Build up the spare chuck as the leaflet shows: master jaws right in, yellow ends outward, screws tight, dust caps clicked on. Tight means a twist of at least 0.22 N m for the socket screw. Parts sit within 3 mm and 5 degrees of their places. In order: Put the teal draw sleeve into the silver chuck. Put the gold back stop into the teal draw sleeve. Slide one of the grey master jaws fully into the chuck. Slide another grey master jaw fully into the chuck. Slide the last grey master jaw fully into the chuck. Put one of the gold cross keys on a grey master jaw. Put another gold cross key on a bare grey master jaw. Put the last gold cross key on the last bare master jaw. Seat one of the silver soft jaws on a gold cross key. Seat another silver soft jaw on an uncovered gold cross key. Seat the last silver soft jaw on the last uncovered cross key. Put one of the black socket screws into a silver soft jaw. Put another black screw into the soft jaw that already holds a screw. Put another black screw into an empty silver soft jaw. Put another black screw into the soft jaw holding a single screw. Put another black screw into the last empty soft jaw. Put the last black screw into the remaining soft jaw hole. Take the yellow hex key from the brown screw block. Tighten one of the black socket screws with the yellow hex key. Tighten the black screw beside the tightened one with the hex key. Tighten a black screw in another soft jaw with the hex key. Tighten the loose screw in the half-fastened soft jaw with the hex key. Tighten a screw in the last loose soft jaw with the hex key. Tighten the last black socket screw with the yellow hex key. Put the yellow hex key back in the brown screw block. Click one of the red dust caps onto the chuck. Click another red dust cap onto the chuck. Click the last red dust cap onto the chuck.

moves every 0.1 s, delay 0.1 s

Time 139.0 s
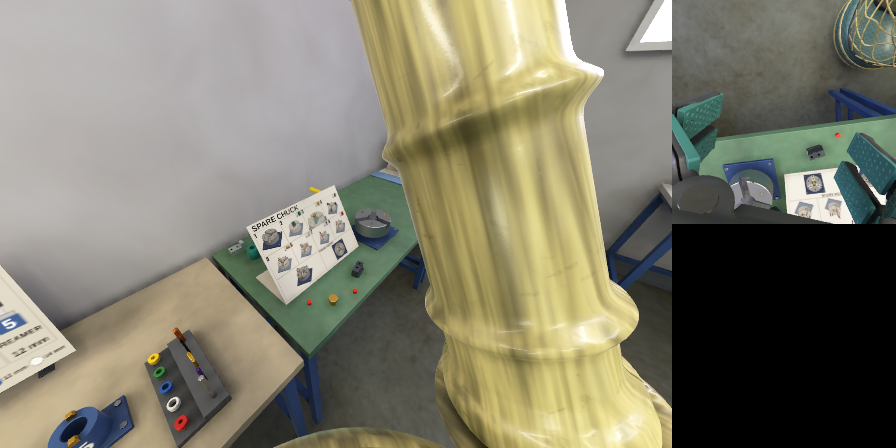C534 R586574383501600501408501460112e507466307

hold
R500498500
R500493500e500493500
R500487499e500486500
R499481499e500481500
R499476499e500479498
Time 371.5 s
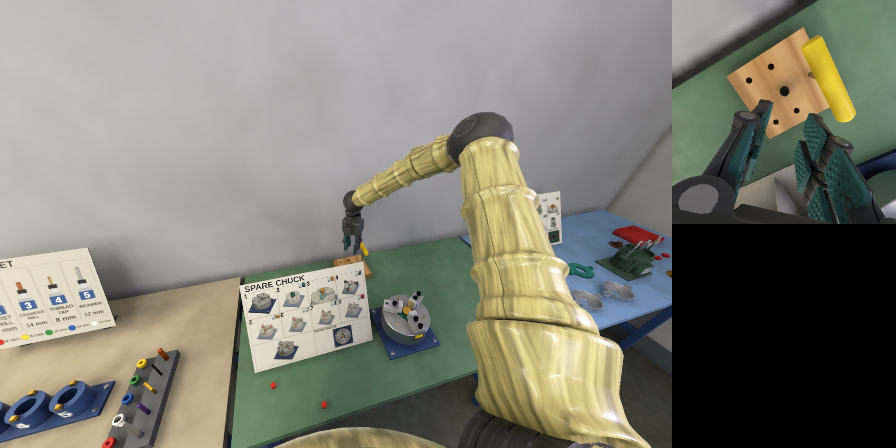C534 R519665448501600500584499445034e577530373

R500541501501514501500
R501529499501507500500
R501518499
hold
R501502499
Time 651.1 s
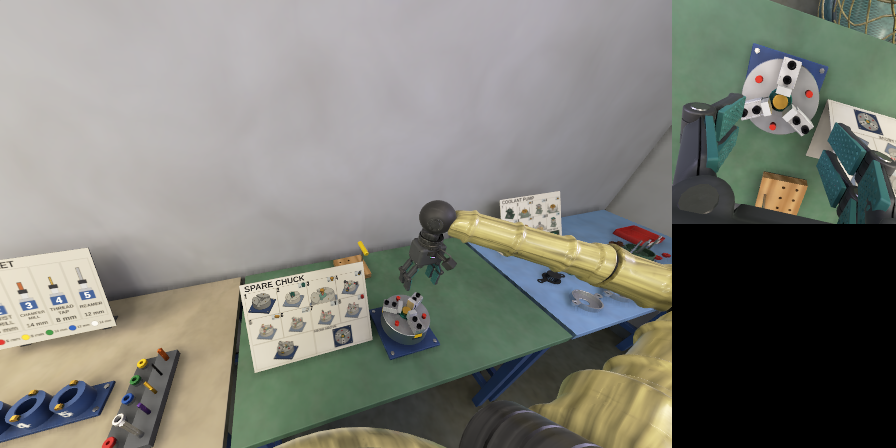C534 R566633373500600500403500475082e668584309

hold
hold
R500499499
hold
R500500499
hold
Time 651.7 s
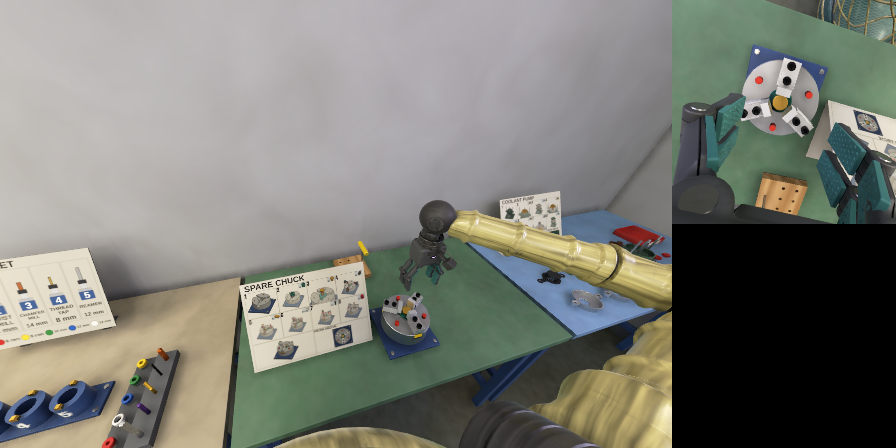C534 R566633372500600500403500475082e668584309

hold
hold
hold
hold
hold
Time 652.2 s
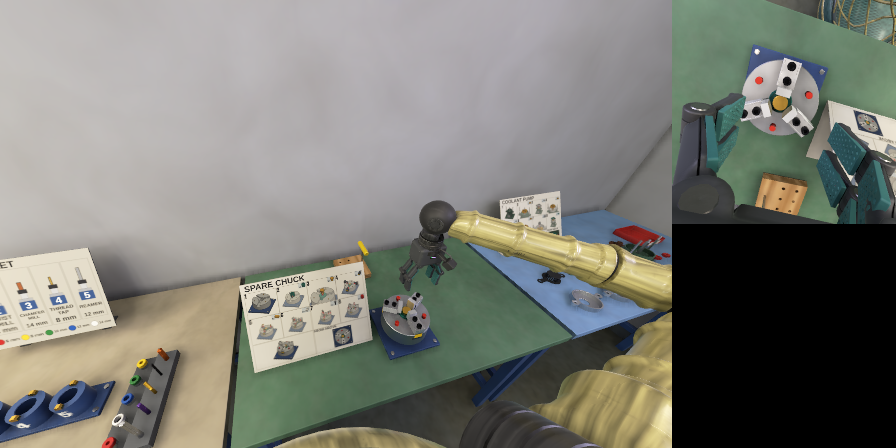C534 R566633372500600500403500475082e668584309

hold
hold
hold
hold
hold
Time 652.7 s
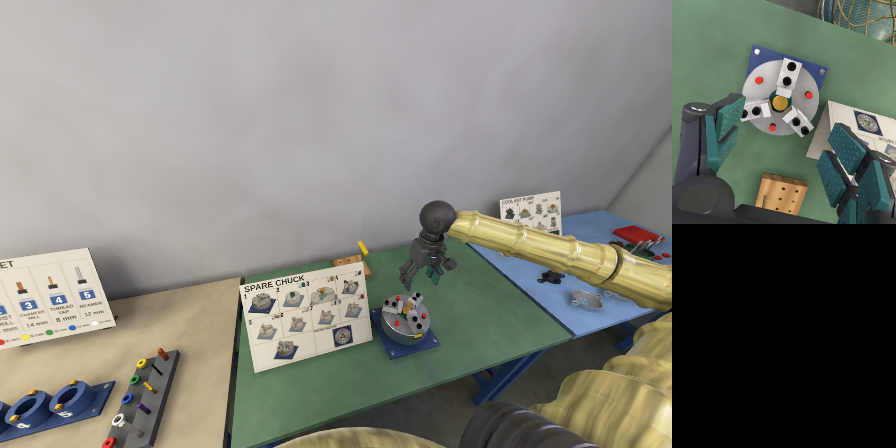C534 R566633372500600500403500475082e668584309

done
